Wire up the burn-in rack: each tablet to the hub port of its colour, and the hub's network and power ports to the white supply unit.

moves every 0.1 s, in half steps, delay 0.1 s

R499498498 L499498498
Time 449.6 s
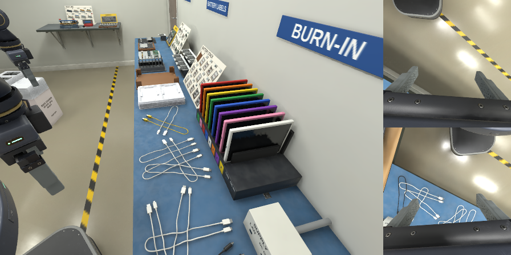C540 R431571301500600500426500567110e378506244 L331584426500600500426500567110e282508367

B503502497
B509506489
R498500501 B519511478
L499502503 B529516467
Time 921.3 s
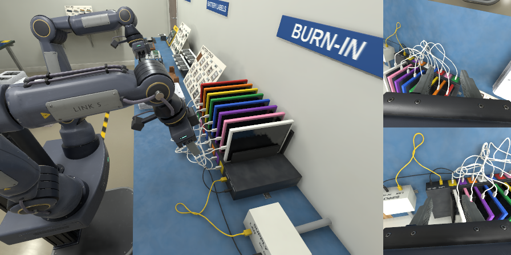C540 R501590338533592522473487595056e408540299 L453581437530589466471543586050e359539447

R469486463501496513500
R475488469502496511500
R483494480500496507500
R489496486500498504500
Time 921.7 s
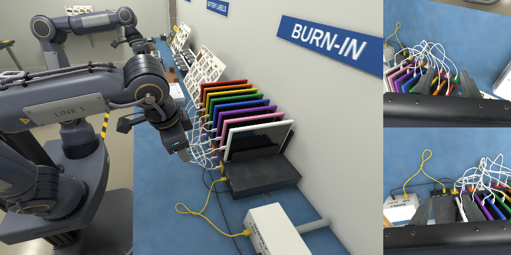C540 R495587331524594524471484594059e406540297 L453581437530589466471543586050e359539447

R493496493
R495498496500500500504
R497498499
hold
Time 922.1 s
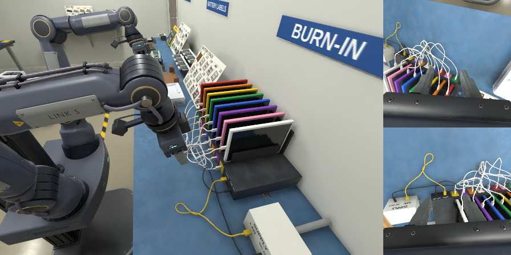C540 R494587329522595524470483594059e405540296 L453581437530589466471543586050e359539447

hold
R498500501500500500497
hold
hold
R497498499500500500507
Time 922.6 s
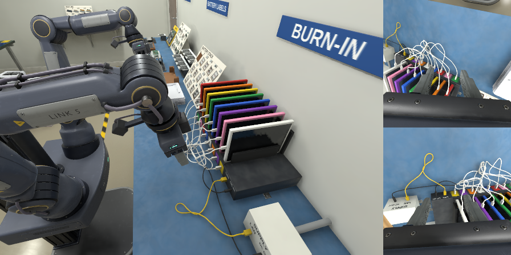C540 R494587329522595524470483594063e405540296 L453581437530589466471543586050e359539447

hold
hold
hold
hold
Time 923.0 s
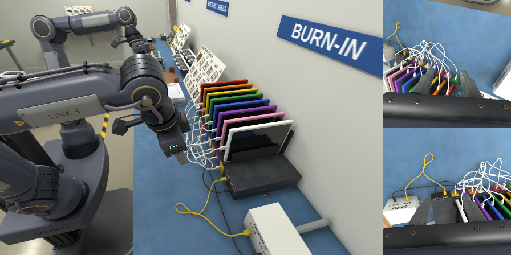C540 R494586329522595524470483594060e405540296 L453581437530589466471543586050e359539447

hold
hold
hold
hold
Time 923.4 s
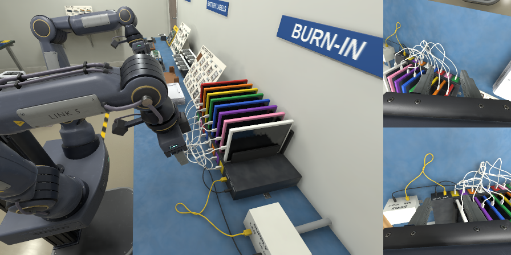C540 R494586329522595524470483594060e405540296 L453581437530589466471543586050e359539447

done
